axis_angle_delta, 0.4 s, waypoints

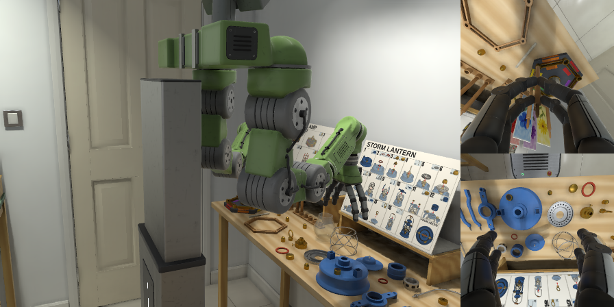R 459 5 1016, 0 0 -100, 0 100 0, 126, tips 18 -74 147, 18 74 147, -18 74 147, -18 -74 147. L 415 582 956, 19 17 -97, -69 72 -1, 0, tips 18 5 145, 18 -6 145, -18 -10 146, -18 12 146. Base. Camera -345 -928 1431, 39 90 -20, 92 -39 2

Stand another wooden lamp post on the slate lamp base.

right position: 0.0 0.0 0.0; rotation: 0.74 -0.67 0.02 0.1
left position: 0.0 0.0 -1.0; thumb: 0.0 -0.9 -0.5; index: 0.0 1.4 -0.7; middle: 0.0 1.7 -0.8; ring: 0.0 -1.6 -0.7
base: 0.0 0.0 0.0
